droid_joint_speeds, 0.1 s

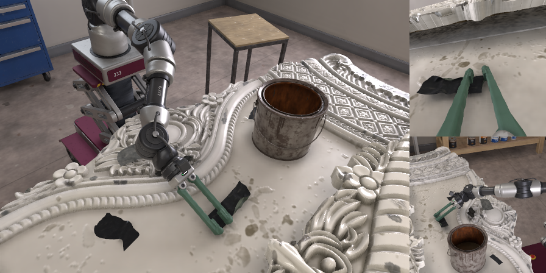R joints 3 84 -56 49 -47 -47 -93, 914 -226 738, 87 11 -48, 12 -99 0, 21. Torso joints 42. Camera 1153 -535 1370, -52 52 -67, 69 73 3

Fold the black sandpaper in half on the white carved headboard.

[0.01, 0.00, 0.00, -0.01, 0.00, 0.00, 0.00, 0.78, 0.000]
